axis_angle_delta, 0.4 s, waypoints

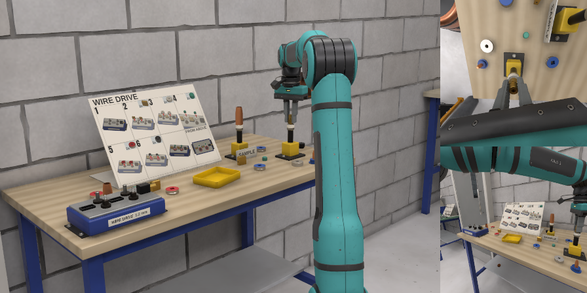R 715 -298 140, 0 0 -100, 86 50 0, 16. Camera -772 704 517, 87 -42 -26, -44 -90 -3

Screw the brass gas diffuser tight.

position: 0.0 0.0 0.1; rotation: -0.01 0.01 -1.00 57.4; gripper: 0.0
